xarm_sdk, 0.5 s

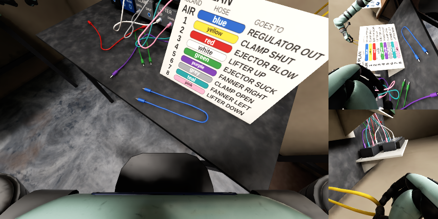R 590 -488 287, 45 -26 -85, 57 82 5, 0, tips 14 31 91, 16 44 92, 5 38 53. L 477 289 282, 42 0 -91, 0 100 0, 12, tips 14 -22 90, 14 -57 91, 6 -36 62. Base. Head 0 52. Camera 185 0 400, 41 0 -91, 0 -100 0
right.set_servo_cartesian([590.4, -488.1, 287.1, 176.4, 31.5, 143.2])
right.set_gripper_position(0)
right.move_thumb(14.5, 30.5, 91.2)
right.move_index(15.7, 43.9, 92.4)
right.move_middle(5.3, 37.7, 52.7)
left.set_servo_cartesian([476.9, 289.0, 281.6, -179.7, 24.8, 180.0])
left.set_gripper_position(125)
left.move_thumb(14.3, -22.2, 90.3)
left.move_index(14.3, -56.9, 91.5)
left.move_middle(5.5, -36.4, 62.0)
base.move(0.0, 0.0, 0.0)
head.move(0.1, 52.0)

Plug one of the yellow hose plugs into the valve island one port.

right.set_servo_cartesian([581.8, -484.1, 304.4, 175.8, 31.7, 142.6])
right.set_gripper_position(2)
right.move_thumb(15.6, 39.7, 86.5)
right.move_index(17.8, 34.4, 86.0)
right.move_middle(5.3, 37.7, 52.6)
left.set_servo_cartesian([476.6, 288.8, 281.8, -179.7, 24.8, 180.0])
left.set_gripper_position(129)
left.move_thumb(14.3, -22.3, 90.3)
left.move_index(14.2, -57.3, 91.4)
left.move_middle(5.5, -36.8, 61.6)
base.move(0.0, -0.1, 0.0)
